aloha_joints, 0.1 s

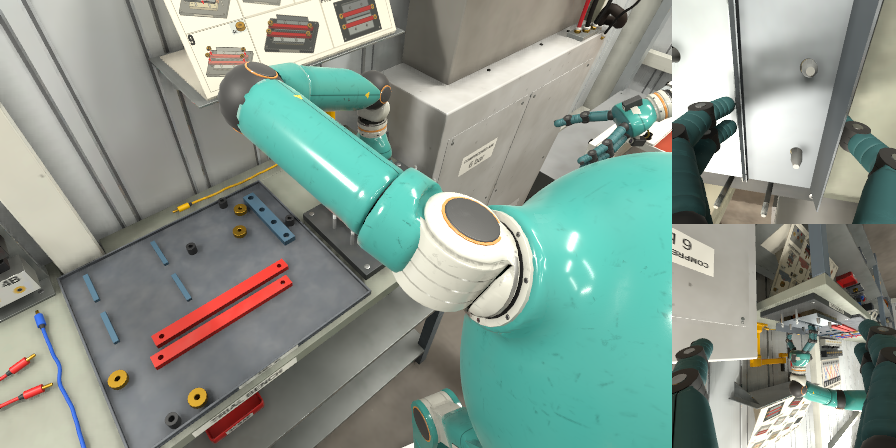R joints 13 59 27 119 110 -80 -138, 398 -284 151, 26 79 -56, -95 31 0, 126, tips 0 -75 146, 12 74 147, -12 74 147. L joints 115 61 -99 102 -75 69 84, 478 151 56, -11 -4 -99, 91 39 -12, 87, tips 0 52 145, 12 -51 147, -12 -52 147. Torso joints 413. Base. Camera -146 431 683, 64 -20 -74, -29 -96 0
[2.001, 1.056, -1.727, 1.776, -1.305, 1.211, 1.458, 0.69, 0.000, 0.052, 0.145, 0.012, -0.051, 0.147, -0.012, -0.052, 0.147, 0.232, 1.021, 0.475, 2.084, 1.927, -1.399, -2.402, 1.00, 0.000, -0.075, 0.146, 0.012, 0.074, 0.147, -0.012, 0.074, 0.147, 0.413, 0.000, 0.000, 0.000]

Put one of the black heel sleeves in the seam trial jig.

[2.001, 1.056, -1.727, 1.777, -1.306, 1.211, 1.460, 0.76, 0.000, 0.057, 0.145, 0.012, -0.056, 0.147, -0.012, -0.056, 0.147, 0.232, 1.021, 0.475, 2.085, 1.927, -1.399, -2.402, 1.00, 0.000, -0.075, 0.146, 0.012, 0.074, 0.147, -0.012, 0.074, 0.147, 0.413, 0.000, 0.000, 0.000]
